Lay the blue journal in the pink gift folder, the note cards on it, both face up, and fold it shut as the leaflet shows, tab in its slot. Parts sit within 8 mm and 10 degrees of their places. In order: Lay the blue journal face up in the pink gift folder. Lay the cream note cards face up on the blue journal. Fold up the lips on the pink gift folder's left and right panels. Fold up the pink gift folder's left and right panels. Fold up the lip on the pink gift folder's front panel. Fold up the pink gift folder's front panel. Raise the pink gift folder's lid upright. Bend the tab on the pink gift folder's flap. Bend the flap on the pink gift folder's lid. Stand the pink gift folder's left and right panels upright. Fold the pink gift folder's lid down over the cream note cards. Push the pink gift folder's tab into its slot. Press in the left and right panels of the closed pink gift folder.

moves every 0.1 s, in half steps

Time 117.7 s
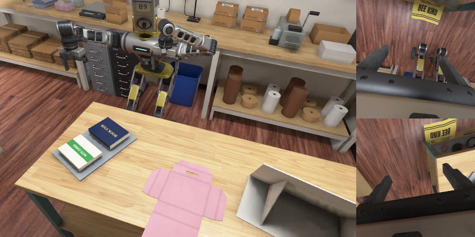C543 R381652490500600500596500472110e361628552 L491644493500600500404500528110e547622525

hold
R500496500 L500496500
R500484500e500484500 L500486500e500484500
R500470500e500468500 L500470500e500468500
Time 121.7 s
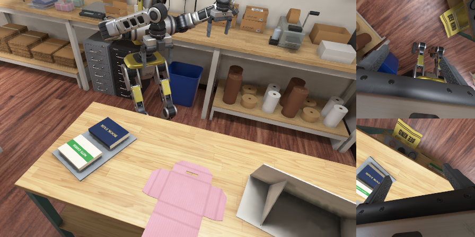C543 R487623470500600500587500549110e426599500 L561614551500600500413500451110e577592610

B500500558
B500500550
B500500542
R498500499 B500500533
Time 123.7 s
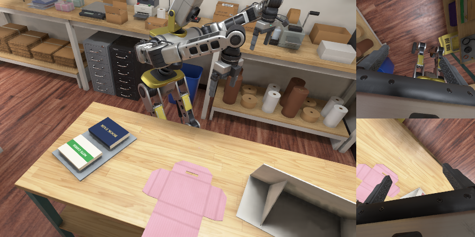C543 R553623424500600500577500564110e489599445 L613614516500600500423500436110e615592583

B562500500
B558500500
B552500500
B544500500
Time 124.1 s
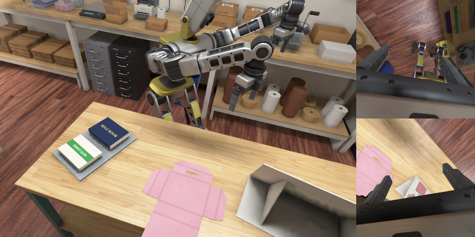C543 R569623405500600500577500564110e505599426 L628615498500600500423500436110e631592564

B535500500
B525500500
B516500500
hold
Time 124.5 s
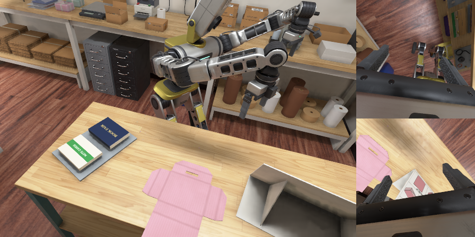C543 R575623398500600500577500564110e512599417 L635614490500600500423500436110e639592555

B501500494
B499500484
B500500472
B501500461
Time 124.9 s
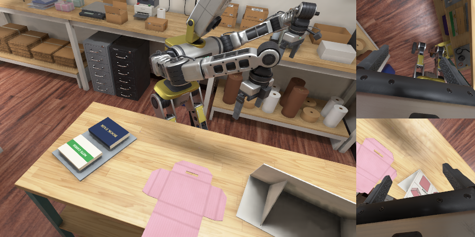C543 R567622395500600500581500559110e508599417 L632614484500600500419500441110e640592550

R498500499 L499500497 B501500451
R496500498 B500500443
B500500435
B500500429
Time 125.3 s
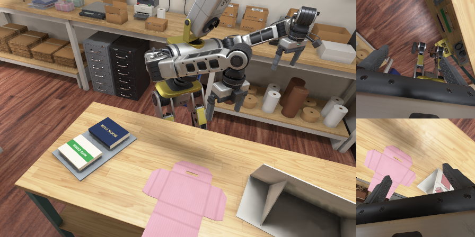C543 R543622389500600500590500544110e490599421 L623614465500600500410500456110e642592530

B500500424
L498500499 B500500421
R499500502 L498500499 B500500420
B500500421
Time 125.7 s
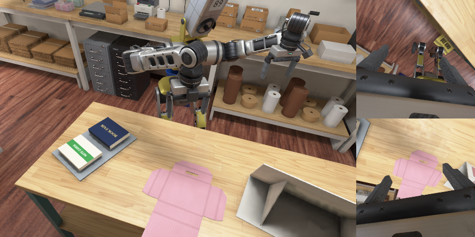C543 R510623388500600500598500522110e466599431 L606614443500600500402500478110e640592502

B500500424
B500500428
B500500434
L502500501 B500500441
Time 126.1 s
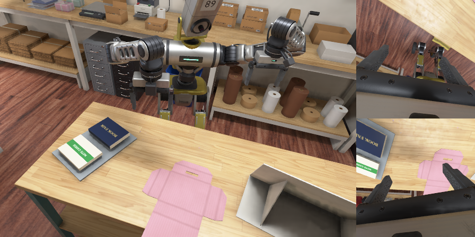C543 R482623394500600500600500501110e447599446 L587614428500600500400500499110e632592477

B500500450
B500500460
R503500499 L502500501 B500500471
B500500482
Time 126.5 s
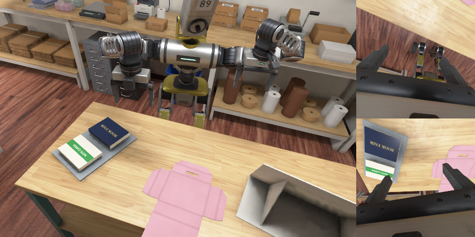C543 R468623399500600500600500490110e438599456 L576614422500600500400500510110e625592464

hold
R503500499 L502500501
hold
hold
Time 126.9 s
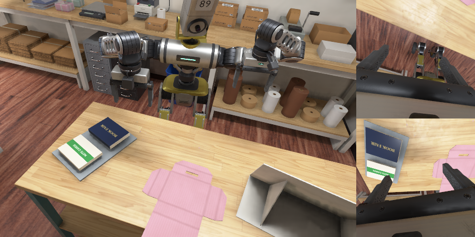C543 R468623399500600500599500490110e437599457 L576614421500600500401500510110e624592463

hold
R492508503500514500500e487498507 L486512488497502501500e496496500
R485516508500530500500e476494515 L471528474493504501500e488492496
R477524509500542500500e469490520 L453544460490506502500e481498484
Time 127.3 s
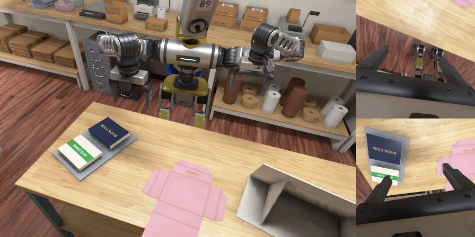C543 R466625400500600500597500476110e435598458 L571618418500600497401500512110e623591462

R475526509500550500500e467488524 L441556449487508504500e476506472
R474526511500552500500e467488524 L434564441485508503500e470512466
R475528514500552500500e468498522 L433564438485510503500e465514464
R475526514501552498500e469506520 L434564436484510505500e464520461
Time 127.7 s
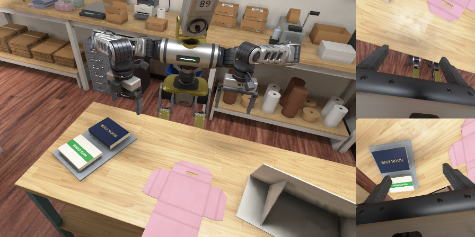C543 R460631403500600500581500441110e428597463 L558632405497599487402499519110e617593455

R473526513501552498500 L434564436484510505500e465528459
R473526513500552500500 L433566438482508504500
R473528513500552500500 L430568439482508504500
R473528513500552500500 L430566439484510505500
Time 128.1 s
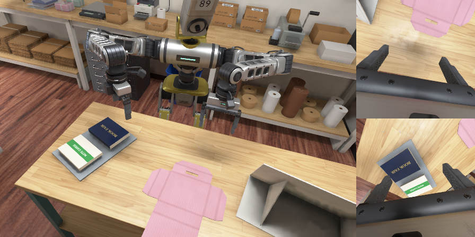C543 R454636405500600500552500415110e422599466 L544646392493597476403499525110e608599447

R475528514500552500500 L433564438484510505500
R475526514500552500500 L438566441484508505500
R473524513500552500500 L445570446485506503500
R472526510500552500500 L455572452487504504500
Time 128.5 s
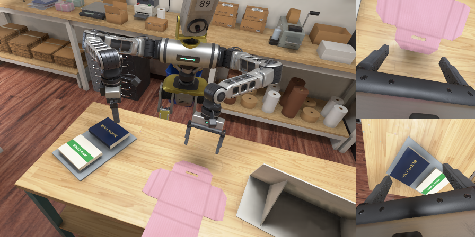C543 R449642408500600500516500401110e416601470 L531660380489593466405500531110e598606440

R474530511502552501500 L466572457489504503500
R474530511500552500500 L479566467491502504500
R476532512500550500500 L488558476492500503500
R477532513500544500500e484504519 L494542486
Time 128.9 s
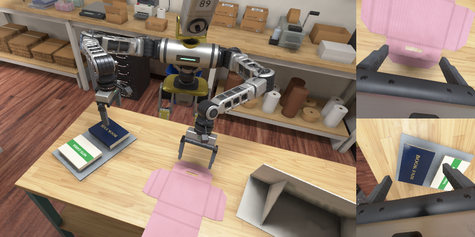C543 R443649410500600500478500402110e412604474 L527674374487591461405500532110e593614436

R481534510500540500500e485506515 L496526491497500501500
R482532509500538500500 L498512495
R482536509500536500500
R482538509500534500500
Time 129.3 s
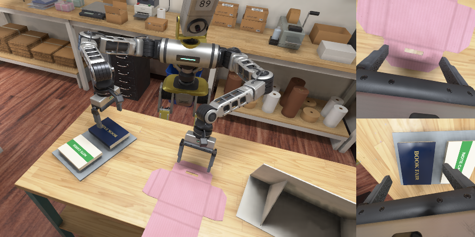C543 R439656412500600500452500412110e408606477 L527676373487591460405500532110e592616436

R482538509500532500500
R486530506500526500500
R492518503500518500500
R497508501
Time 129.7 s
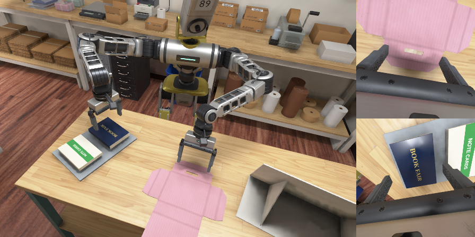C543 R437662413500600500438500421110e406609479 L527676373487591460405500532110e592616436

R500504500500502500500
hold
R500500500
R499502502 L501502498500500500460
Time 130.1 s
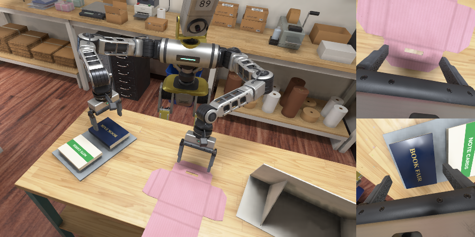C543 R437662413500600500438500422110e406609479 L527676373487591460405500532109e592616436

R498520504496500503500 L497516494500500500460
R496538507490500506500 L495532488500500500460
R493550510488500510500 L493536487500500500460
R493548510488500510500 L497528489500500500460
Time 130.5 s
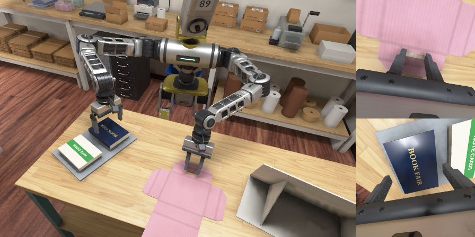C543 R436670415495600494438492422110e404611481 L526682370487591460405500532030e590619435

R496542507492500507500 L498520495500500500474
R498534504 L500520496
R500526500e501502498 L499518497
R499520497 L500514500e497498501
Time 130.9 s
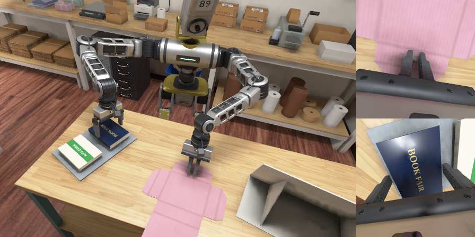C543 R435677416493599491438488422110e403613482 L525686370487591460405500532014e589621435

R498510495501500498500 L501508507e504494502
R496506495504500497500 L501502516
R497510496505500494500 L499500531500496500500
R499516497509500491500 L498500546500492500500
